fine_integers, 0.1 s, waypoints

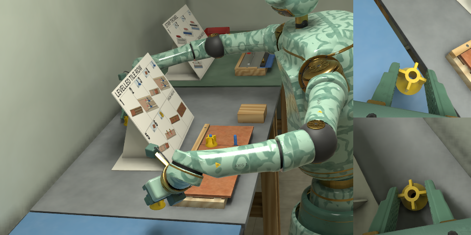R 714 -291 28, 36 54 -77, 83 -56 0, 36. L 566 468 117, 42 -62 -67, -83 -56 0, 35. Base. Camera 444 1632 799, 4 -92 -38, -99 0 -10
71448,-29058,2811,-23647,-12634,-8611,3578,56625,46847,11699,22683,-11950,10087,3548,0,0,0

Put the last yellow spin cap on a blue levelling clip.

69459,-32063,7806,-23653,-12640,-8619,1503,56599,46845,11687,22691,-11949,10091,1495,5,-36,11
